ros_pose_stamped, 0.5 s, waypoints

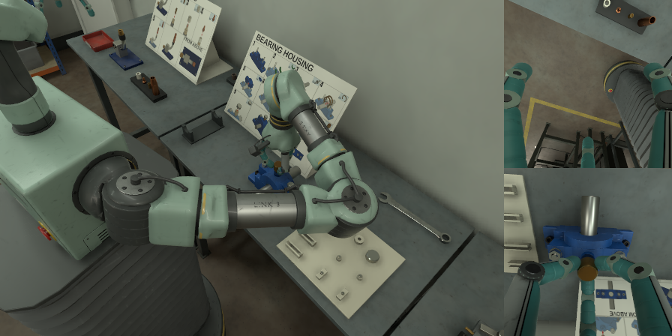R 428 -244 123, 0 0 -100, 62 78 0, 21, tips 0 -19 145, 16 9 146, -16 9 146. L 379 555 324, 0 0 -100, 65 -76 0, 142, tips 0 82 147, 71 -41 147, -71 -41 147. Base. Camera -93 -565 792, 52 41 -75, 62 -78 0
right_pose: {position: {x: 0.4275, y: -0.2443, z: 0.1231}, orientation: {x: 0.329, y: 0.944, z: 0.000, w: 0.002}}
right_gripper: {position: 0.0211}
right_thumb: {thumb_x: 0.0000, thumb_y: -0.0193, thumb_z: 0.1455}
right_index: {index_x: 0.0158, index_y: 0.0090, index_z: 0.1455}
right_middle: {middle_x: -0.0158, middle_y: 0.0090, middle_z: 0.1461}
left_pose: {position: {x: 0.3789, y: 0.5550, z: 0.3241}, orientation: {x: 0.938, y: 0.346, z: -0.001, w: 0.001}}
left_gripper: {position: 0.1421}
left_thumb: {thumb_x: 0.0000, thumb_y: 0.0820, thumb_z: 0.1466}
left_index: {index_x: 0.0711, index_y: -0.0410, index_z: 0.1465}
left_middle: {middle_x: -0.0711, middle_y: -0.0410, middle_z: 0.1465}
base: {forward: 0.0000, left: 0.0000, turn_left: 0.000}

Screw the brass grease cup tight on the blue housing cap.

right_pose: {position: {x: 0.4269, y: -0.2442, z: 0.1243}, orientation: {x: 0.402, y: 0.915, z: -0.001, w: 0.001}}
right_gripper: {position: 0.0073}
right_thumb: {thumb_x: 0.0000, thumb_y: -0.0184, thumb_z: 0.1449}
right_index: {index_x: 0.0138, index_y: 0.0083, index_z: 0.1446}
right_middle: {middle_x: -0.0143, middle_y: 0.0082, middle_z: 0.1453}
left_pose: {position: {x: 0.3791, y: 0.5545, z: 0.3245}, orientation: {x: 0.938, y: 0.346, z: -0.001, w: 0.001}}
base: {forward: 0.0000, left: -0.0001, turn_left: 0.000}
